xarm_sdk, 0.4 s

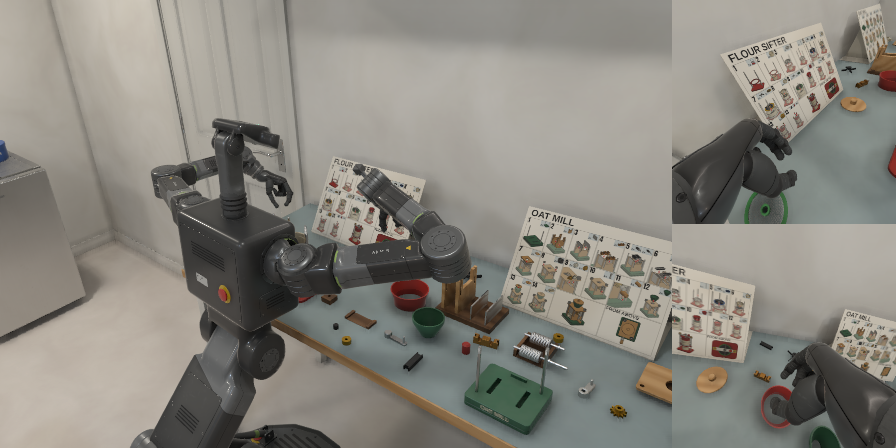R 417 -163 262, 9 33 -94, 97 -26 0, 18, tips 15 24 124, 15 70 126, 6 43 74, -10 40 66, -21 39 59. L 473 407 147, -19 -43 -88, -91 41 0, 22, tips 15 -28 124, 23 -65 125, 6 -65 125, -10 -40 66, -21 -40 59. Base. Camera -654 -1059 991, 61 64 -46, 70 -71 -6
right.set_servo_cartesian([417.0, -162.7, 261.9, 180.0, -19.9, 74.9])
right.set_gripper_position(157)
right.move_thumb(14.9, 23.8, 124.2)
right.move_index(14.8, 69.9, 125.7)
right.move_middle(6.3, 43.4, 73.8)
right.move_ring(-9.6, 40.4, 65.9)
right.move_little(-21.5, 39.0, 59.4)
left.set_servo_cartesian([472.6, 407.1, 147.3, -179.9, -28.1, -114.5])
left.set_gripper_position(193)
left.move_thumb(15.1, -28.2, 124.5)
left.move_index(23.2, -64.9, 125.4)
left.move_middle(6.0, -65.2, 124.9)
left.move_ring(-9.6, -40.1, 65.9)
left.move_little(-21.4, -39.6, 59.2)
base.move(0.0, 0.0, 0.0)

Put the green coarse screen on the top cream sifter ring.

right.set_servo_cartesian([417.0, -162.5, 261.9, 180.0, -20.0, 74.9])
right.set_gripper_position(159)
right.move_index(14.8, 68.9, 124.8)
right.move_middle(6.2, 43.5, 74.1)
right.move_ring(-9.7, 40.6, 65.1)
right.move_little(-21.3, 38.9, 59.3)
left.set_servo_cartesian([485.5, 469.2, 109.9, -179.7, -27.9, -110.8])
left.move_thumb(15.4, -28.1, 124.5)
left.move_middle(5.9, -65.3, 124.9)
left.move_ring(-9.6, -40.3, 65.9)
left.move_little(-20.8, -39.6, 58.4)
